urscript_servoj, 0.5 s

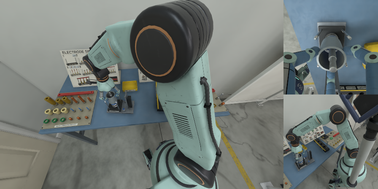R joints -26 20 98 -4 54 85, 440 221 1025, 2 2 -100, 55 -83 -1, 51, tips 0 -32 146, 30 17 146, -28 17 146. Torso joints 280. Base. Head -24 54. Camera 39 180 1520, 53 -24 -81, -41 -91 0
servoj([-0.4604, 0.3493, 1.7097, -0.0616, 0.9430, 1.4757])
rq_move(164)
set_thumb([0.000, -0.032, 0.146])
set_index([0.030, 0.017, 0.146])
set_middle([-0.028, 0.017, 0.146])
set_torso([0.280])
set_base([0.000, 0.000, 0.0000])
set_head([-0.4194, 0.9485])

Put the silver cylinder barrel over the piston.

servoj([-0.4490, 0.3634, 1.7228, -0.0453, 0.9146, 1.4561])
rq_move(191)
set_thumb([0.000, -0.010, 0.138])
set_index([0.004, 0.000, 0.134])
set_middle([-0.001, 0.001, 0.133])
